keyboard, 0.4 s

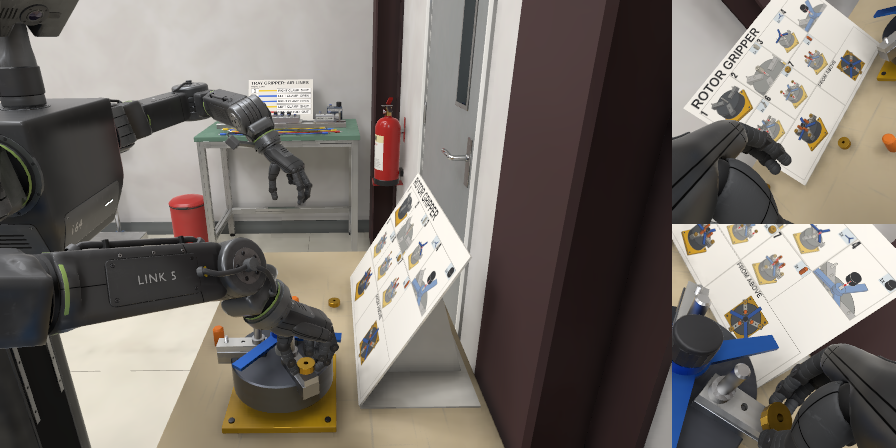R -45 424 525, 0 100 0, 91 0 41, 19, tips 13 21 104, 19 52 106, 5 53 105, -8 36 47, -18 35 43. L -111 329 975, 0 100 0, -91 0 41, 55, tips 13 -5 104, 20 -73 106, 6 -73 105, -8 -34 56, -18 -33 50. Base. Camera 542, 0 38 93, 100 1 0

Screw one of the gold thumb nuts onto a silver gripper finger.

R> d14 r4 w16 x8 thumb -3 -17 6 index 1 10 4 middle 0 6 3 L> a1 r1 s1 B 0 0 -0.1
